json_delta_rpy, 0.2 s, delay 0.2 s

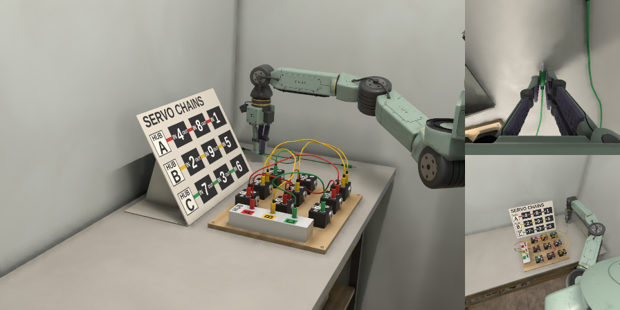R 830 -257 49, 1 0 -100, -33 -94 0, 10. Base. Camera 175 1448 604, 38 -87 -30, -91 -41 3

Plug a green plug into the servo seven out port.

{"arm": {"position": {"x": -5.7, "y": 4.0, "z": 3.6}, "rotation": {"roll": -0.1, "pitch": -0.3, "yaw": 5.9}, "grip": 0.06}}
